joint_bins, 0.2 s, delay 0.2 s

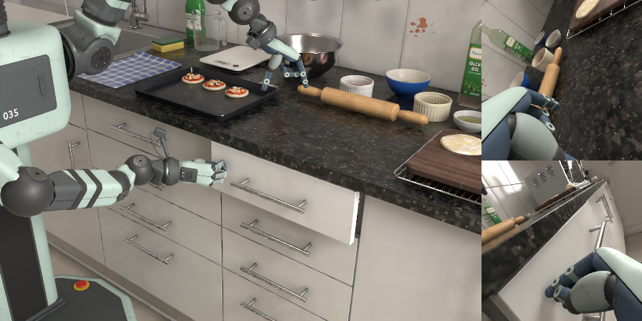R joints 62 -11 66 81 -31 41 -32, 398 320 780, 0 98 -21, 100 0 0, 0, tips 11 42 101, 17 36 103, 3 42 105, -10 42 102. L joints 164 21 -6 105 38 -15 9, 490 442 966, 0 0 -100, -64 -77 0, 61, tips 13 10 103, 13 -89 104, 5 -37 62, -8 -34 55. Torso joints 597. Camera 1155 -564 1391, -55 70 -46, 78 62 0

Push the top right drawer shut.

128 126 129 125 130 127 129 0 128 128 128 128 128 128 128 128 128 128 128 128 128 128 128 128 128 128 128 192 128 128 128 128 128 128 128 128 128 128 128 128 128
